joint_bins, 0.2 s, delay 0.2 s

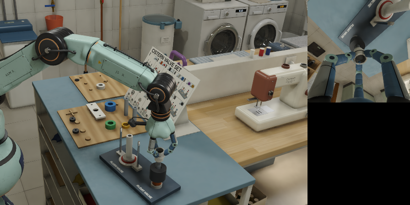R joints 42 42 62 12 71 -76, 489 -398 171, 9 8 -99, 86 50 12, 24, tips 0 -16 144, 20 11 147, -17 11 146. Torso joints 300. Base. Camera -4 -1266 902, 41 78 -48, 90 -43 6

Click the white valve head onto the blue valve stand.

128 129 128 128 127 128 15 128 128 128 128 128 128 128 128 128 128 128 128 128
